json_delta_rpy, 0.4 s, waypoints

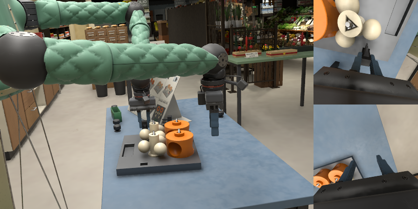R 908 -242 1017, 0 0 -100, 2 -100 0, 62. L 625 120 904, 0 0 -100, -99 -14 0, 23. Base. Camera 870 -1137 1354, -14 95 -27, 99 12 -8

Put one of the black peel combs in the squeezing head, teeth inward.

{"right": {"position": {"x": 0.2, "y": 0.8, "z": 0.0}, "rotation": {"roll": 0.0, "pitch": -0.1, "yaw": 0.5}}, "left": {"position": {"x": 0.0, "y": 0.0, "z": -10.0}, "rotation": {"roll": 0.2, "pitch": -0.1, "yaw": 0.5}, "grip": 0.00}, "base": {"forward": -0.2, "left": -0.1, "turn_left": 0.0}}
